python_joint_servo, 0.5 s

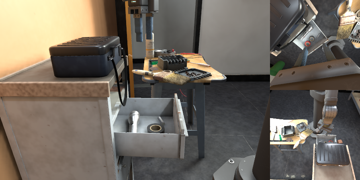R joints -49 52 91 1 37 30, 368 397 741, 0 1 -100, 32 -95 -1, 53. Camera -133 829 815, 74 -56 -37, -62 -78 -5
arm.servo_j([-0.849, 0.906, 1.595, 0.009, 0.638, 0.520])
arm.gripper.move(0.053)

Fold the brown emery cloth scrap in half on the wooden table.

arm.servo_j([-0.581, 0.999, 1.548, 0.007, 0.600, 0.017])
